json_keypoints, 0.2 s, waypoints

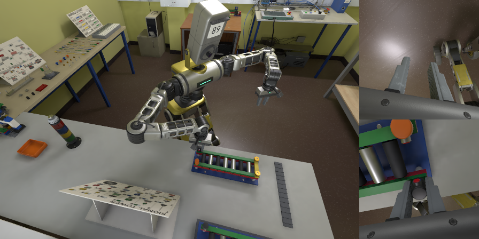R 326 -196 862, 0 1 -100, -74 -68 0, 21. L 321 300 926, 0 0 -100, -41 -91 0, 30. Base. Camera 697 -543 1665, -57 35 -74, 56 83 -4
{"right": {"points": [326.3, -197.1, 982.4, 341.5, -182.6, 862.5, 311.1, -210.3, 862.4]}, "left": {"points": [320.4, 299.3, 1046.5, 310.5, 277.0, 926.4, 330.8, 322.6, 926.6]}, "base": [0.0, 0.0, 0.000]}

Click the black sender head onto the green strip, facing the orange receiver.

{"right": {"points": [326.2, -197.1, 976.7, 333.7, -189.7, 856.8, 318.9, -203.2, 856.7]}}
